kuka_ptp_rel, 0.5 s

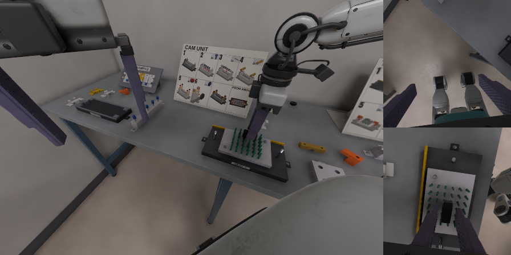R joints -1 129 6 125 -54 72 -10, 326 -342 110, 0 0 -100, -66 75 0, 34. L joints 111 14 -68 90 -67 115 -94, 371 31 249, 0 0 -100, 0 -100 0, 128. Torso joints 278. Base. Head -26 43. Camera 145 -36 402, 66 -32 -68, -44 -90 0

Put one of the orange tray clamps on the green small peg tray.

R: PTP_REL {A1 1.80, A2 0.72, A3 1.59, A4 -1.79, A5 2.65, A6 3.30, A7 -1.07}
